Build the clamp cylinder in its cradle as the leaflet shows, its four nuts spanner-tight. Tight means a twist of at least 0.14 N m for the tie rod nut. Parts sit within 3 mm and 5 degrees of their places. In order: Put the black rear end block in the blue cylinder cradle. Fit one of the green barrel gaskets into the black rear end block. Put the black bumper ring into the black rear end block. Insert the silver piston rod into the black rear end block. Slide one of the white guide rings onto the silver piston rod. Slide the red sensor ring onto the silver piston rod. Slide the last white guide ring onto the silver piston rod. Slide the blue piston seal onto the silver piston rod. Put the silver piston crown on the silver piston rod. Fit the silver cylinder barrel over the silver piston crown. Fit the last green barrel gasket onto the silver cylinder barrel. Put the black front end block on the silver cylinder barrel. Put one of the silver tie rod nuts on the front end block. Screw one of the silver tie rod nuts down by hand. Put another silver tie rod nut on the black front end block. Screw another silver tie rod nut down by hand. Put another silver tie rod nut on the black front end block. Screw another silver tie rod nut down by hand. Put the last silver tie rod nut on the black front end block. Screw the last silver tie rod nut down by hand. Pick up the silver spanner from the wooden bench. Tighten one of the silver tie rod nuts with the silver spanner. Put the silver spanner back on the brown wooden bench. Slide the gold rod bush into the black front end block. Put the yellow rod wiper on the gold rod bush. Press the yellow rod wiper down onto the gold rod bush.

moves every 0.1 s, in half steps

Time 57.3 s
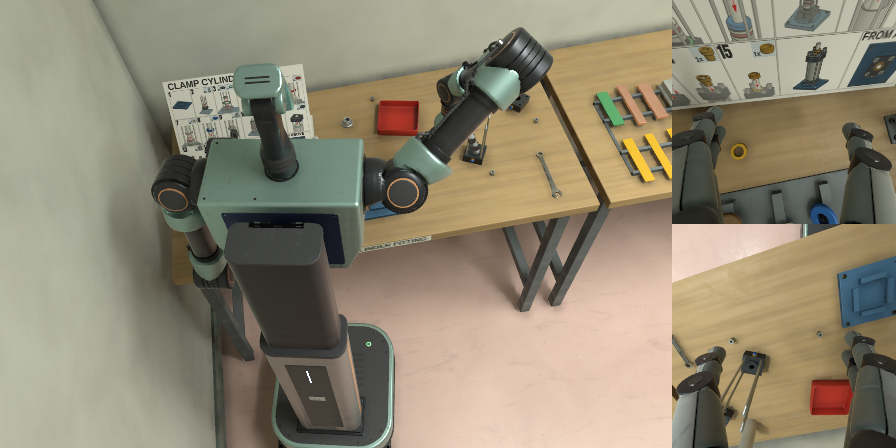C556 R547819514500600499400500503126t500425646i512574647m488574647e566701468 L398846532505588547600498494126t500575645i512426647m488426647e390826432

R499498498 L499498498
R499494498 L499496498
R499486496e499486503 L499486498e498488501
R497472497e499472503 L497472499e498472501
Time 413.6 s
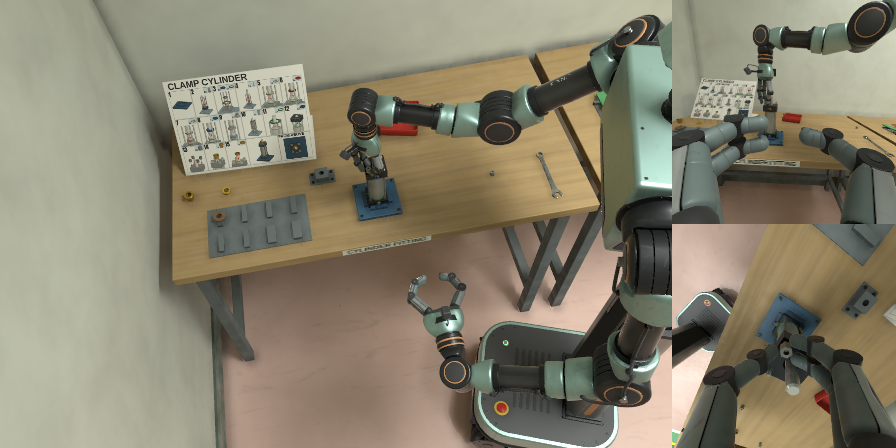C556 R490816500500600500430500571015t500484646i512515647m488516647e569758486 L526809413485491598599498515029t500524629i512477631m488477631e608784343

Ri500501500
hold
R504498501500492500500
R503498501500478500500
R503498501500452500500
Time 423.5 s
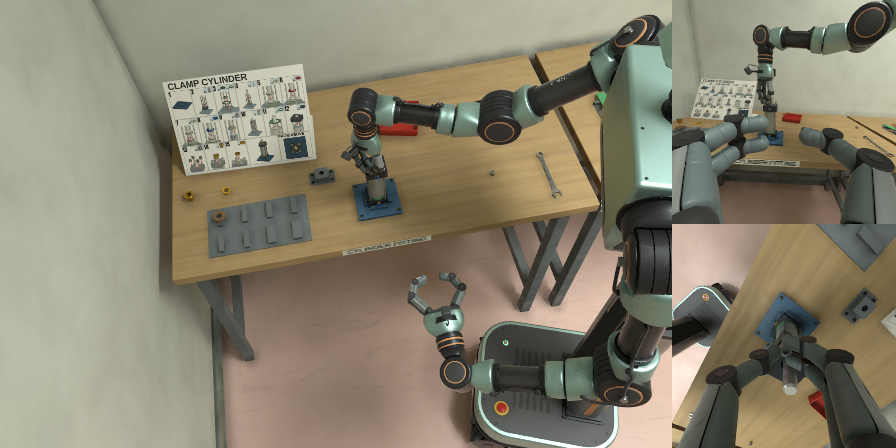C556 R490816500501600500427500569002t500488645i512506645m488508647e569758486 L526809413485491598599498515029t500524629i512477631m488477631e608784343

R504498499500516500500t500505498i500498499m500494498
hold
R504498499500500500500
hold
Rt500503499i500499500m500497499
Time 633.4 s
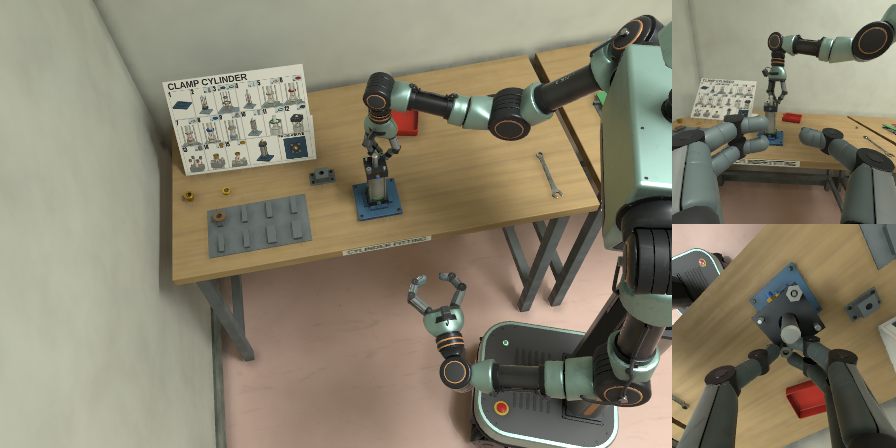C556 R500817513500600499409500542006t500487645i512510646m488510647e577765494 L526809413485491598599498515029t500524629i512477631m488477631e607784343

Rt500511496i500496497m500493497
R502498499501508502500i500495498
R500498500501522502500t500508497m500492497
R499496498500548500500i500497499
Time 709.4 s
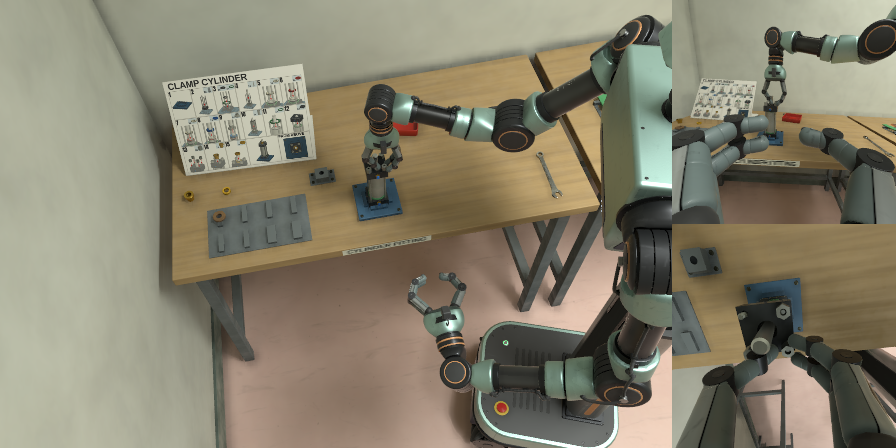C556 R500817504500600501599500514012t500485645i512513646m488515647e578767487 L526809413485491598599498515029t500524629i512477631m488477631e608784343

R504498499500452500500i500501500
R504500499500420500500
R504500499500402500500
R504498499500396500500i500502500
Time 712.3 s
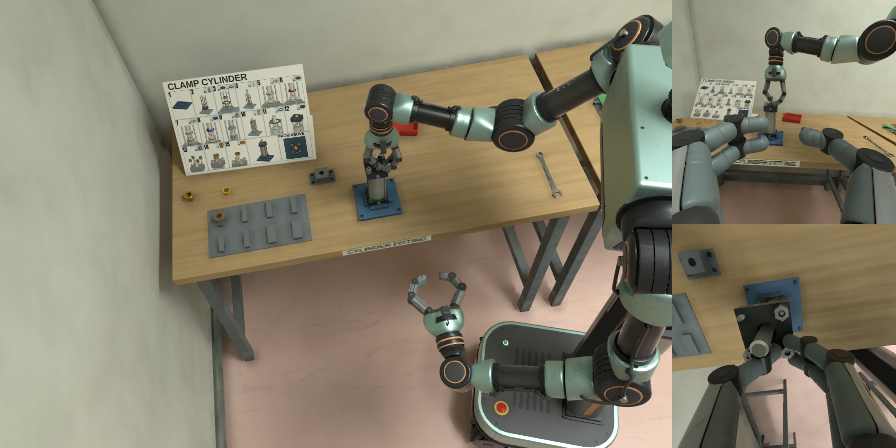C556 R500817505500600500600500510004t500489645i512508646m488512647e578767487 L526809413485491598599498515029t500524629i512477631m488477631e608784343

R504496499501500502500t500497500i500503500m500503500
Rt500496500i500504500m500504500
Rt500497500
R501498497i500504500m500501500
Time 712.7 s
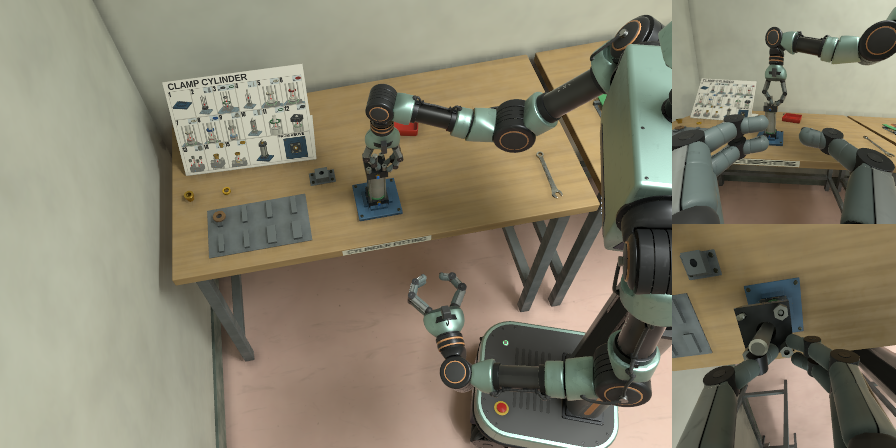C556 R500817505499600501600501510011t500485645i512511646m488516647e579768487 L526809413485491598599498515029t500524629i512477631m488477631e608784343

hold
R502498499500492500500
R504498499500478500500i500501501
R504498499500452500500
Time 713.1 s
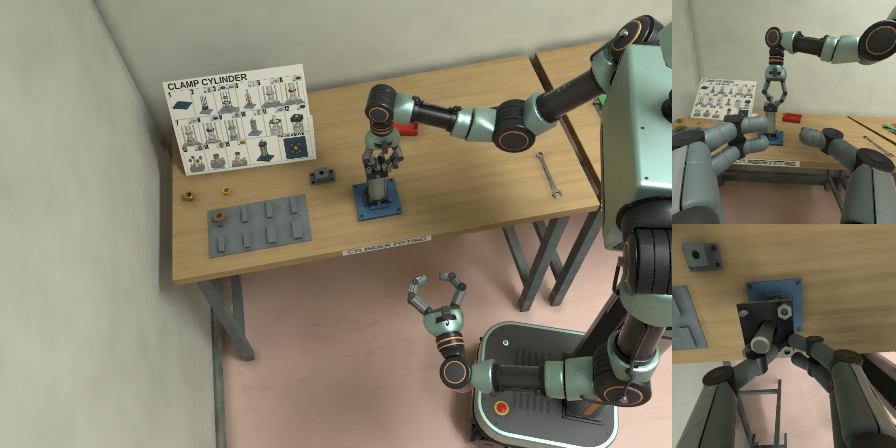C556 R500817504499600501598501521013t500485645i512513646m488515646e578767487 L526809413485491598599498515029t500524629i512477631m488477631e607784343

R503500497500420500500
R503500497500400500500i500499500
R504498499500394500500i500501500
R504498499500408500500
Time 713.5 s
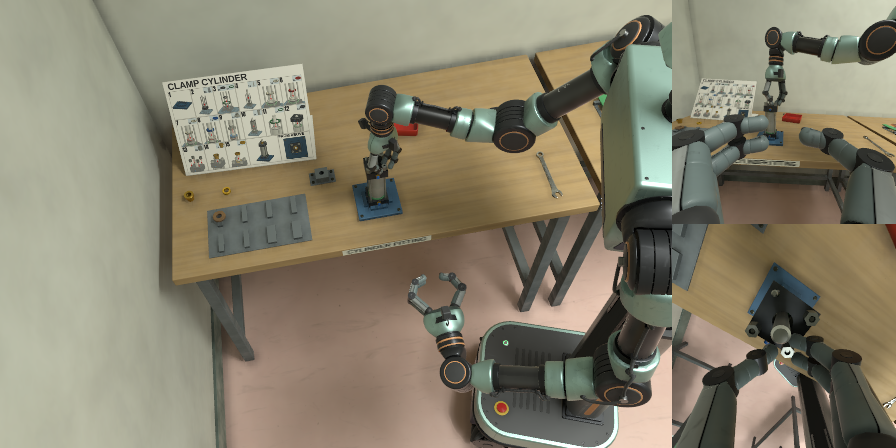C556 R499817503499600500562500578013t500485645i512514647m488515646e578767486 L526809413485491598599498515029t500524629i512477631m488477631e607784343

R504498499500434500500
R504498499500462500500
R504498499500484500500t500499500
hold
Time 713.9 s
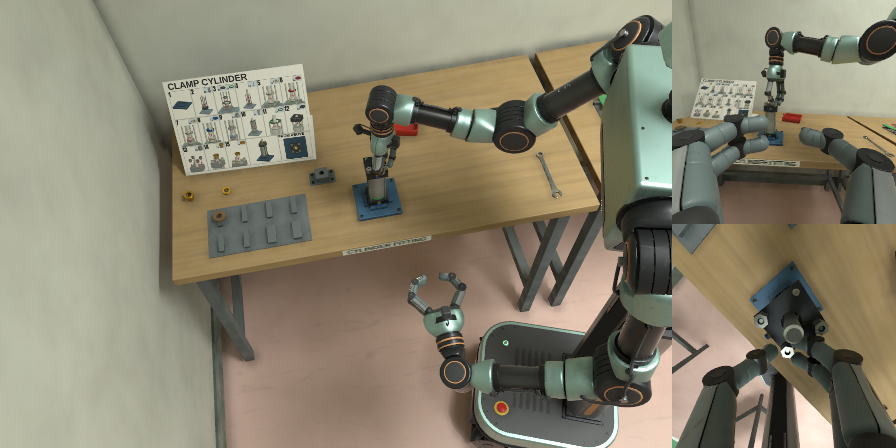C556 R500818503500600500541500591014t500484645i512514647m488515646e579768486 L526809413485491598599498515029t500524629i512477631m488477631e607784343

hold
Rt500505500i500494500m500495500
Rt500505500
Rt500505500i500499500m500495500
Rt500505500m500495500
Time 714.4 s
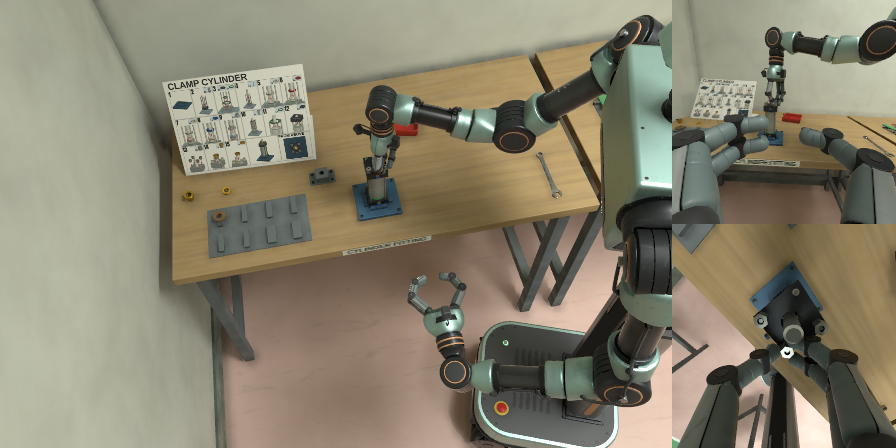C556 R500818503500600500541500591006t500488645i512511647m488511647e579768486 L526809413485491598599498515029t500524629i512477631m488477631e607784343

Rt500501500m500495500
Rt500502499i500496499m500498499
R503498501t500505498i500492498m500496498
Rt500507497m500495497
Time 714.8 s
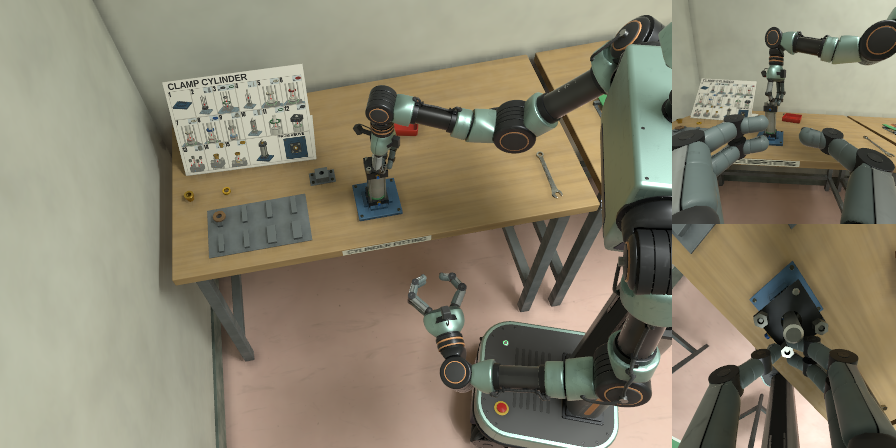C556 R500818503500600500541500591003t500490645i512509646m488510647e579768486 L526809413485491598599498515029t500524629i512477631m488477631e607784343

R503498501501508502500t500506497i500495498
R502496499501524502500t500506497i500497499
R503496501500550500500i500497499
R501496502500578500500
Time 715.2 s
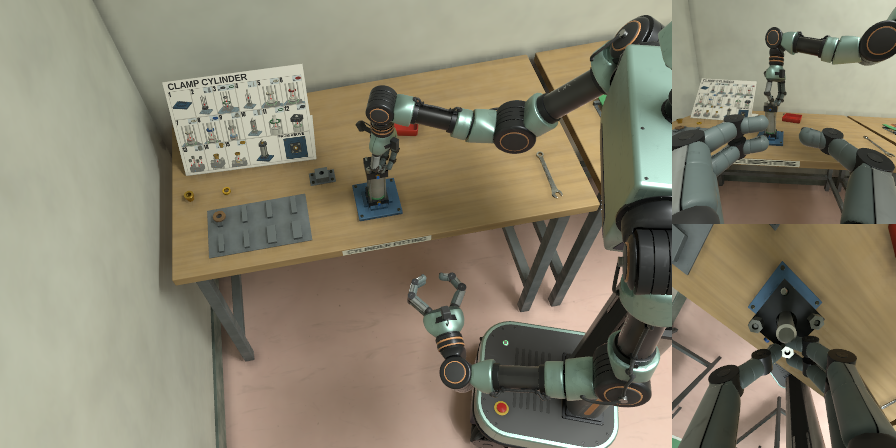C556 R500818503499600500563500578002t500490645i512509646m488509646e579768486 L526809413485491598599498515029t500524629i512477631m488477631e607784343

R501496502500598500500
R503496501500604500500
R503496501500592500500t500507497i500496499m500495498
R503496501500568500500t500506498
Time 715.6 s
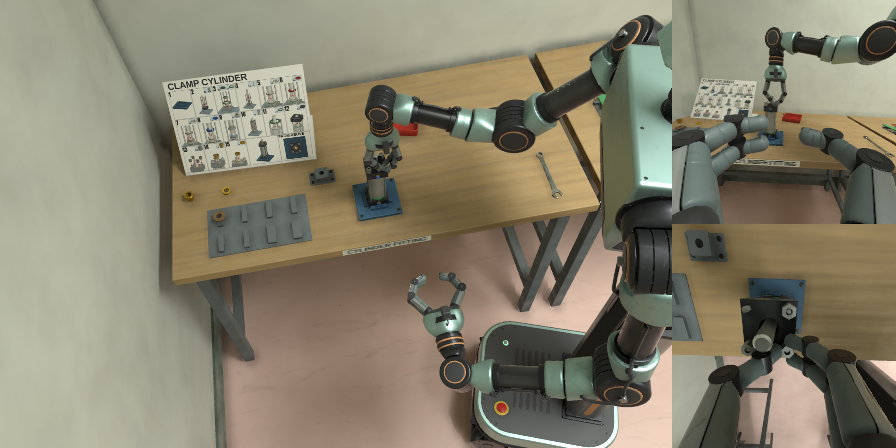C556 R500818504500600501598500521002t500490645i512509647m488509646e579767487 L526809413485491598599498515029t500524629i512477631m488477631e608784343

R504496501500538500500t500503499i500498499m500498499
R504496501500516500500t500500499i500501500m500501500
Rt500499500i500502500m500502500
Rt500498500i500503500m500503500
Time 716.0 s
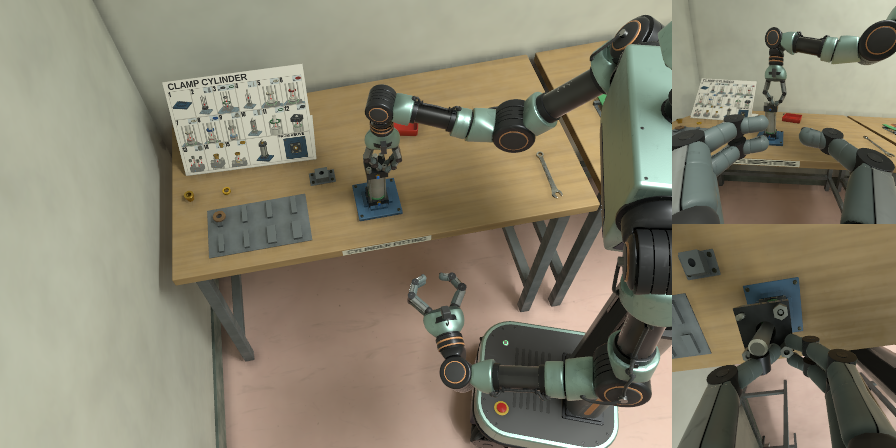C556 R500817505500600501600500509005t500488645i512510647m488511646e578767487 L526809413485491598599498515029t500524629i512477631m488477631e608784343

Rt500497500i500505500m500504500
hold
Rt500498500
Rt500499500i500502500
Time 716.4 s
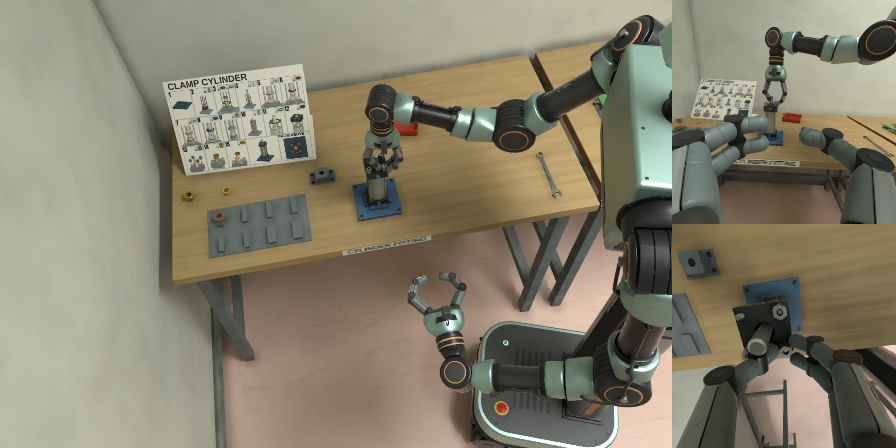C556 R500817505500600501600500510012t500485645i512514647m488514646e578767487 L526809413485491598599498515029t500524629i512477631m488477631e608784343

R502498499500492500500t500499500
R502498499500476500500t500499500m500501500
R501498497500452500500
R503496497500422500500
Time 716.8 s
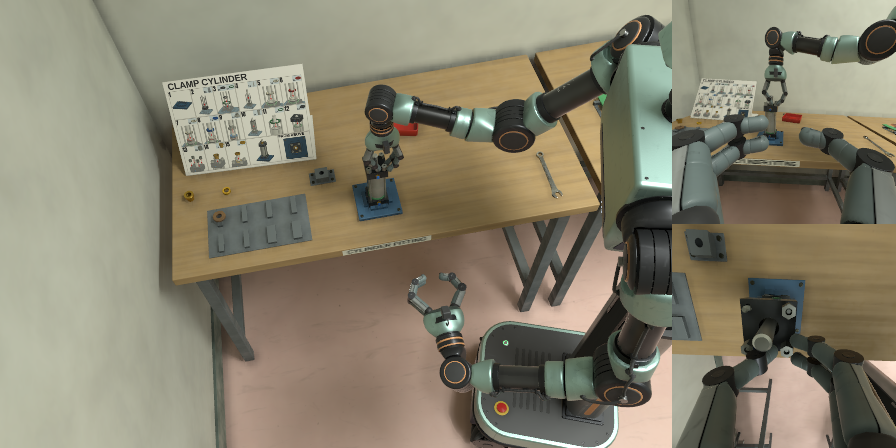C556 R500817504500600501594500534014t500484645i512515647m488515646e578767487 L526809413485491598599498515029t500524629i512477631m488477631e607784343

R505496496500402500500
R506498498500394500500
R506498498500408500500
R504498501498434501500
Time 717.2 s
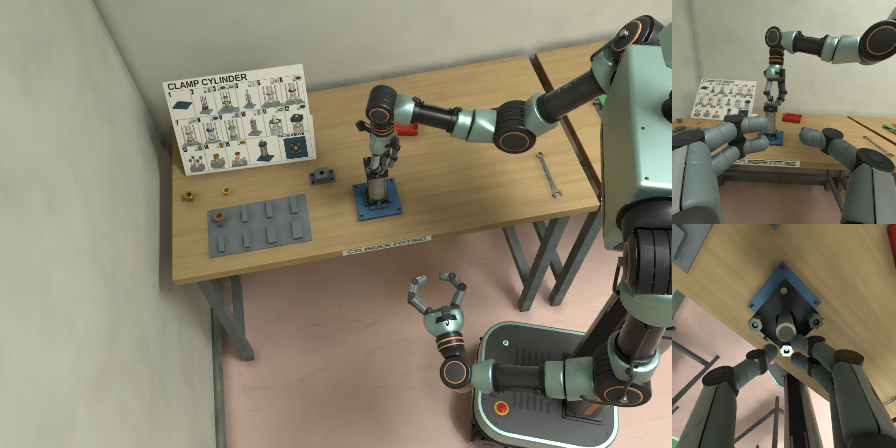C556 R500817503500600500552500586014t500484645i512515647m488515646e579768486 L526809413485491598599498515029t500524629i512477631m488477631e607784343

R504498501498462501500
R503498501
hold
hold
Rt500505500i500495500m500495500
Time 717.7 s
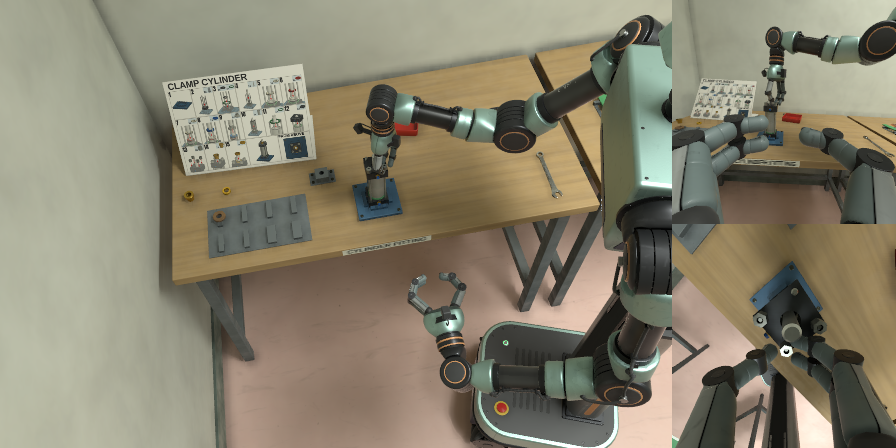C556 R500817503499600500541501591014t500484645i512515647m488515646e579768487 L526809413485491598599498515029t500524629i512477631m488477631e607784343

hold
Rt500505500i500495500
Rt500505500i500500499m500495500
Rt500500499m500495500
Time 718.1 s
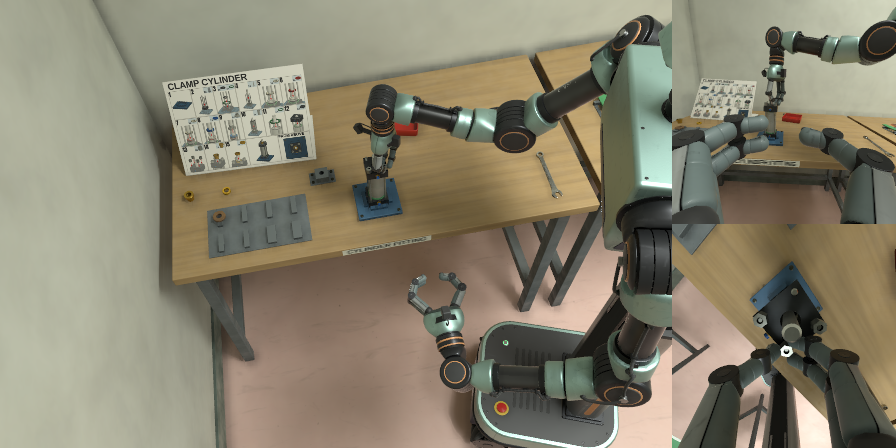C556 R500817503499600500542501591006t500489646i512512647m488510647e579768487 L526809413485491598599498515029t500524629i512477631m488477631e607784343

Rt500500499m500495500
R502498499500508500500t500504498i500496499m500499499
R502498499500522500500t500508498i500493499m500497498
R500498500500548500500
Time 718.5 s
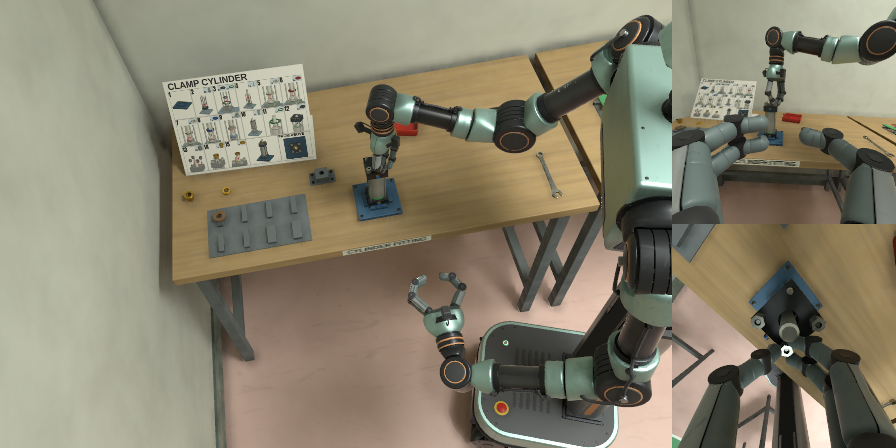C556 R500817503499600500552500586004t500489646i512512647m488509647e579768486 L526809413485491598599498515029t500524629i512477631m488477631e607784343

R501498502500578500500m500496498
R501498504500598500500t500507497i500495498
R503498503502604499500m500495498
R503498503502592499500t500508497i500495498
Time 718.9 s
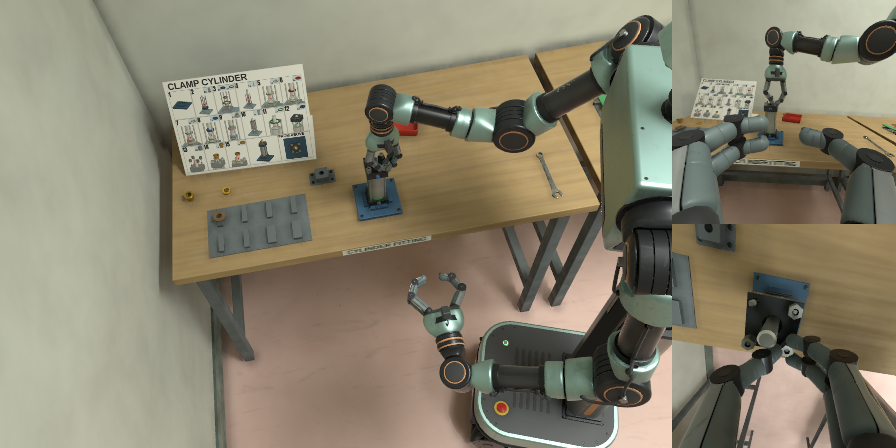C556 R500817504500600501594500533003t500490646i512510647m488509646e578767487 L526809413485491598599498515029t500524629i512477631m488477631e607784343

R503498501500566500500t500509496i500495498m500494497
R504498501500538500500t500504498i500497499m500497499
R504498501t500499500i500500501m500501500
R504498501500504500500t500498500i500502500m500502500
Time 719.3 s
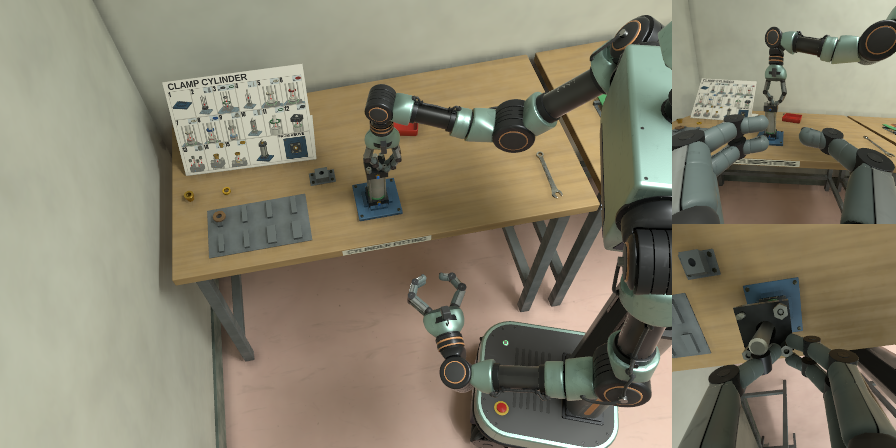C556 R500817505500600501600500510005t500489646i512511647m488509646e578767487 L526809413485491598599498515029t500524629i512477631m488477631e608784343

Rt500498500i500503500m500503500
Rt500497500i500505500m500504500
Rt500497500i500505500m500504500
Rt500497500i500503500
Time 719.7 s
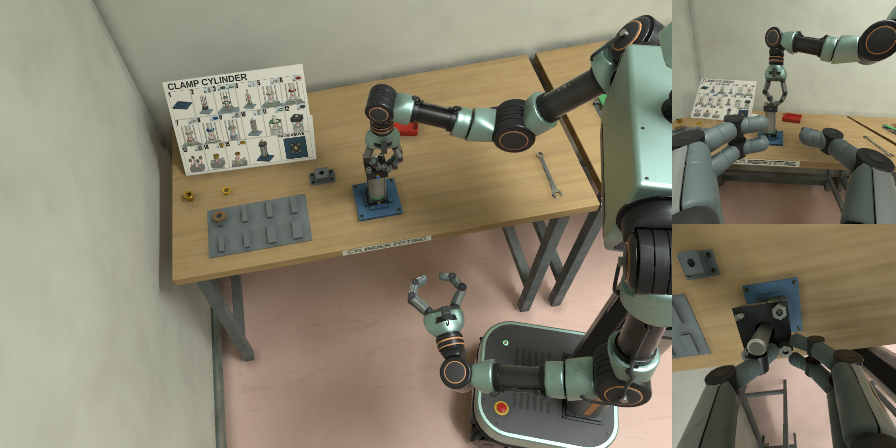C556 R500817505500600501600500509012t500485646i512515647m488513646e578767487 L526809413485491598599498515029t500524629i512477631m488477631e608784343

R502498499i500501500m500502500
Ri500499500
hold
R502498499501492502500m500501500
R501498497501476502500
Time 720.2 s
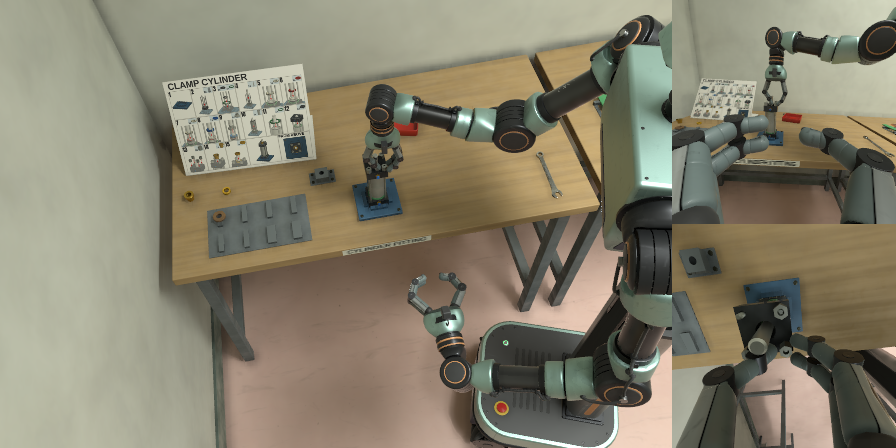C556 R500817505500600501599500512014t500484646i512515647m488514646e579767487 L526809413485491598599498515029t500524629i512477631m488477631e607784343

R501498497500450500500
R501498497500422500500
R504498499500404500500
R504498499500396500500
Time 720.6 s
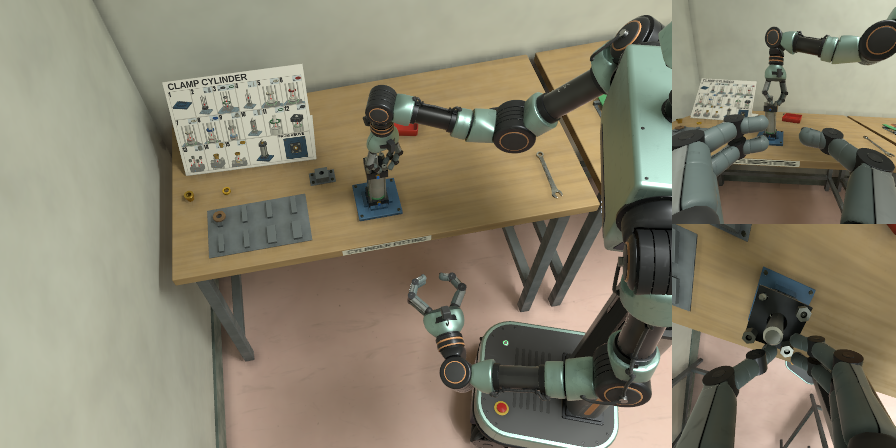C556 R500817503499600501575500566014t500484646i512515647m488515646e579768486 L526809413485491598599498515029t500524629i512477631m488477631e607784343

R504498499500406500500
R502500499500434500500
R502500499500462500500
R502498499500484500500
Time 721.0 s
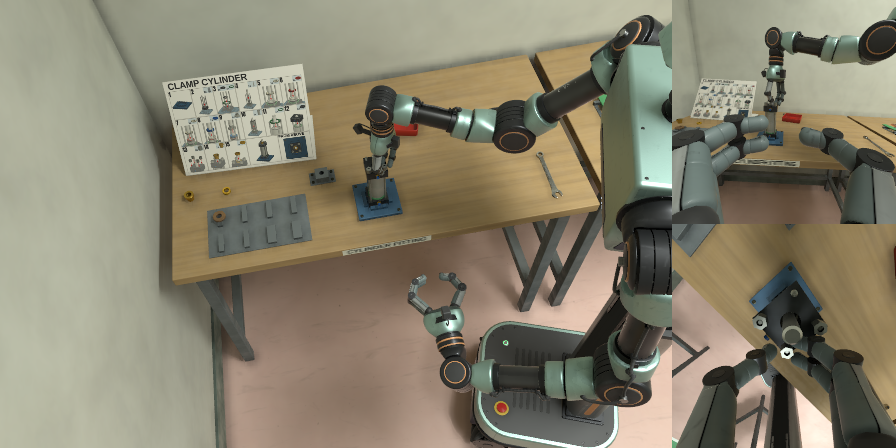C556 R500818503499600500543500590014t500484646i512515647m488515646e578768486 L526809413485491598599498515029t500524629i512477631m488477631e607784343

hold
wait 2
Rt500506499i500495500m500495500
hold
Rt500506500i500494500
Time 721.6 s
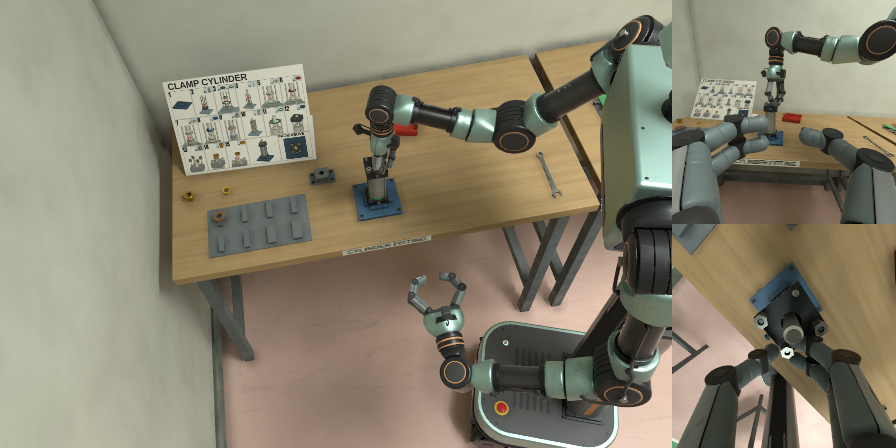C556 R499817503499600500541500591010t500486646i512513647m488513647e578768486 L526809413485491598599498515029t500524629i512477631m488477631e607784343

Rt500505500i500494500m500495500
Rt500499500i500494500m500500499
Rt500502499i500498499m500498499
Rt500505497i500497498m500496498
Rt500509496i500496497m500494498
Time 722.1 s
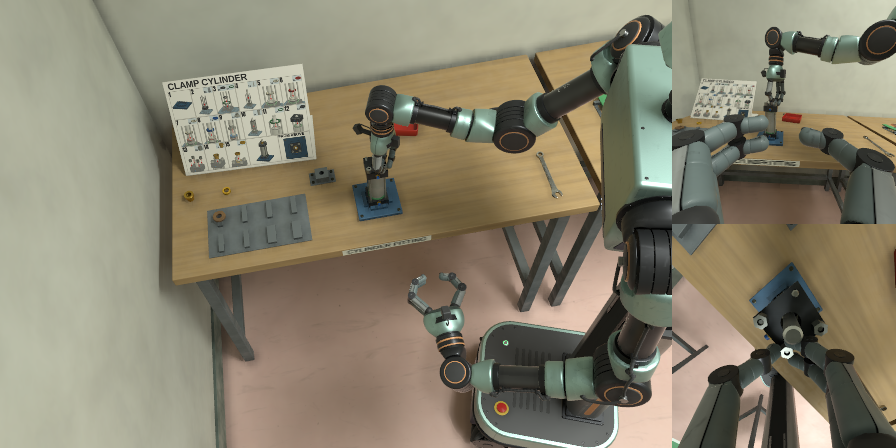C556 R499817503499600500541500591004t500489646i512508647m488511646e578767486 L526809413485491598599498515029t500524629i512477631m488477631e607784343

R502498499500508500500t500507497m500495498
R502496499500524500500
R501496502500550500500
R501496502500578500500
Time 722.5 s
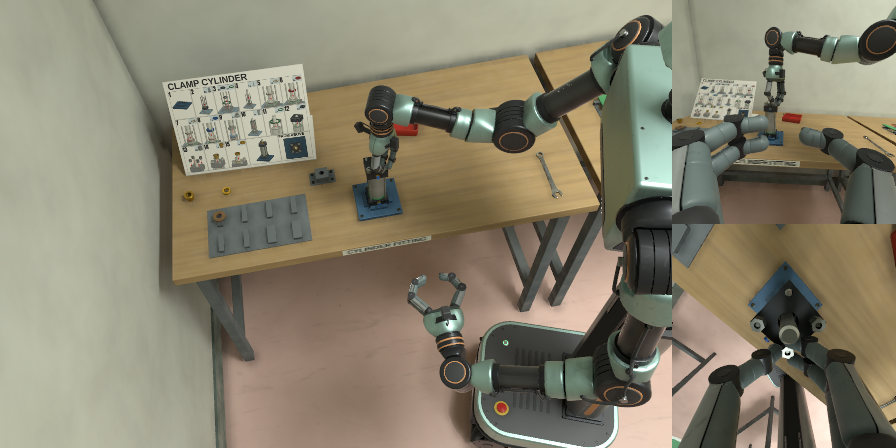C556 R499818503500600500552500586002t500490645i512508646m488511646e578767486 L526809413485491598599498515029t500524629i512477631m488477631e607784343

R503496501501598502500
R503496503501606502500t500507497m500495498
R503496501500590500500t500508497i500496498m500494498
R504496501500566500500
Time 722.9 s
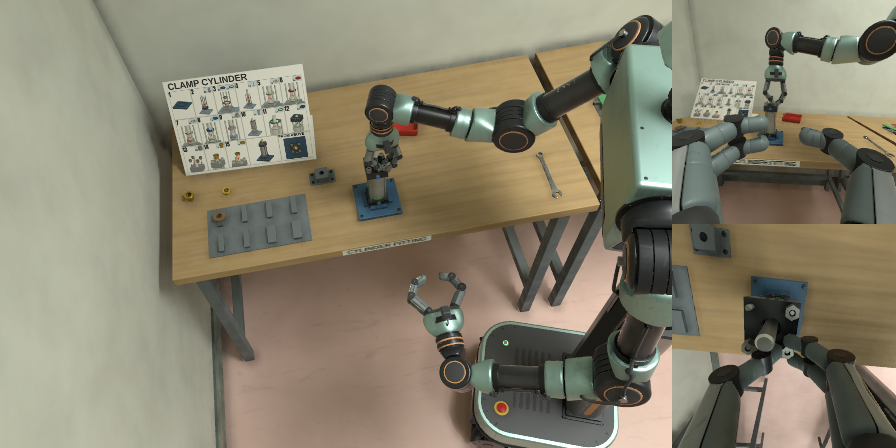C556 R499818504499600501594500533002t500490645i512508646m488510646e578767487 L526809413485491598599498515029t500524629i512477631m488477631e608784343

R504496499500538500500t500504499i500498499m500497499
R504496499500516500500t500499500i500500501m500501500
Rt500498500i500502500m500502500
Rt500497500i500503500m500503500
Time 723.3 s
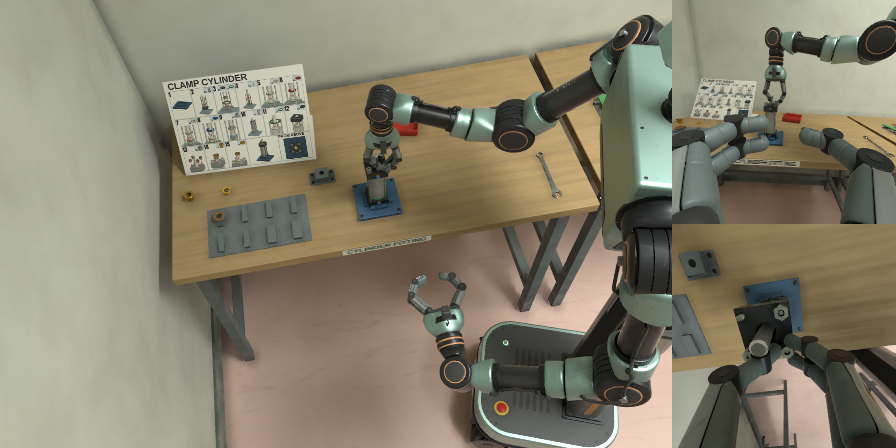C556 R500817505500600501600500509005t500488646i512508647m488511646e578767487 L526809413485491598599498515029t500524629i512477631m488477631e608784343

Rt500497500i500504500m500504500
Ri500504500
Rm500501500
Ri500502500
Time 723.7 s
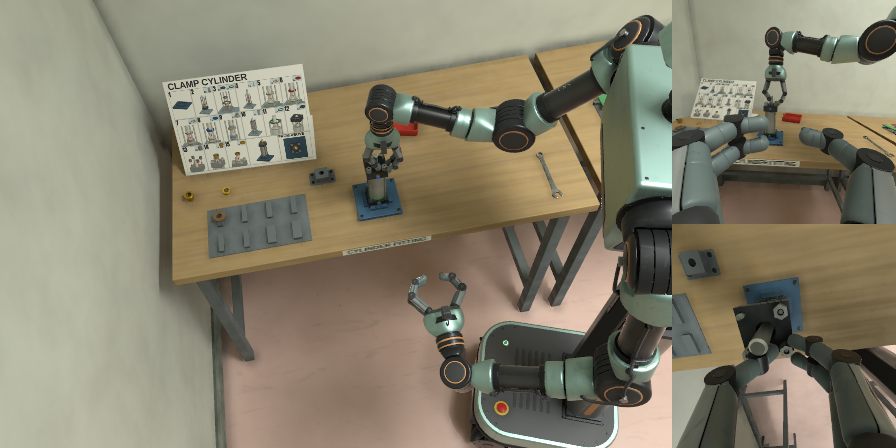C556 R500817505500600501600500510011t500486646i512513647m488514646e578767487 L526809413485491598599498515029t500524629i512477631m488477631e608784343

hold
hold
R502498499500492500500
R502498499500476500500
R502498499500452500500i500499500
